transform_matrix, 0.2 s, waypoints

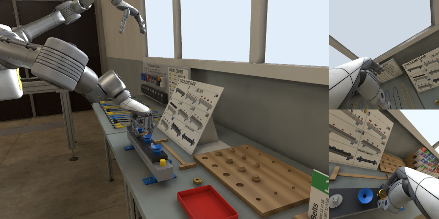R 496 -419 93, 0 0 -100, 69 -73 0, 15, tips 15 29 134, 16 73 135, 7 47 73, -12 45 64. L 674 -30 506, 0 0 -100, -100 0 0, 104, tips 9 10 133, 25 -112 135, 6 -113 135, -11 -113 131. Camera 85 -1242 415, 51 82 -24, 84 -54 -5
right matrix: 0.727 0.687 -0.001 0.496 0.687 -0.727 0.000 -0.419 -0.001 -0.001 -1.000 0.093; gripper: 0.015; thumb: 0.015 0.029 0.134; index: 0.016 0.073 0.135; middle: 0.007 0.047 0.073; ring: -0.012 0.045 0.064
left matrix: 0.000 -1.000 -0.002 0.674 -1.000 0.000 0.002 -0.030 -0.002 0.002 -1.000 0.506; gripper: 0.104; thumb: 0.009 0.010 0.133; index: 0.025 -0.112 0.135; middle: 0.006 -0.113 0.135; ring: -0.011 -0.113 0.131

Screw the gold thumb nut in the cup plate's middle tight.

right matrix: 0.727 0.687 -0.001 0.496 0.687 -0.727 0.000 -0.418 -0.001 -0.001 -1.000 0.093; gripper: 0.013; thumb: 0.016 0.032 0.134; index: 0.016 0.071 0.135; middle: 0.006 0.047 0.081; ring: -0.011 0.043 0.071
left matrix: 0.000 -1.000 -0.002 0.674 -1.000 0.000 0.002 -0.029 -0.002 0.002 -1.000 0.506
